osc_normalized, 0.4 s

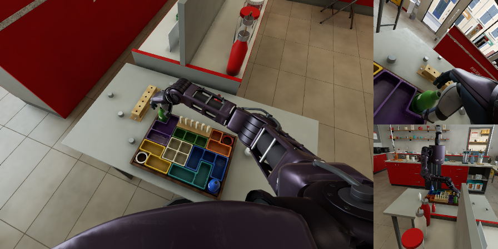R 530 34 94, 1 1 -100, 65 76 2, 56, tips 12 5 105, 20 74 106, 5 73 105, -8 34 55, -18 33 50. Base. Camera 116 -11 700, 48 -7 -88, -15 -99 0

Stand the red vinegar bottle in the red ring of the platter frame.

[0.044, -0.326, 0.257, -0.009, 0.012, 0.000, -0.40, 0.000, 0.000, 0.000, 0.000, 0.000, 0.000, 0.000, 0.000, 0.000, 0.000, 0.000, 0.000, 0.000, 0.000, 0.000, 0.000, 0.000, 0.000]
